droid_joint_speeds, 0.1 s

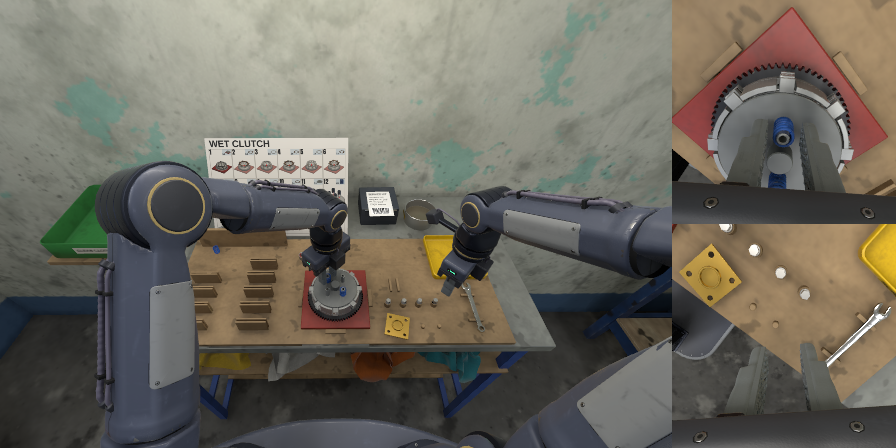R joints 16 16 18 110 -30 58 -27, 407 -256 164, 0 0 -100, 70 -71 0, 25. L joints -20 50 8 88 -30 55 90, 486 12 92, 0 0 -100, 70 -71 0, 25. Torso joints 587. Base. Camera 54 -2 722, 70 -1 -72, -1 -100 0

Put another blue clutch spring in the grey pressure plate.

[0.00, -0.01, 0.00, 0.01, 0.00, -0.01, 0.00, 0.78, -0.06, -0.30, 0.08, -0.09, 0.14, 0.39, -0.10, 0.72, 0.001, 0.000, 0.000, 0.00]
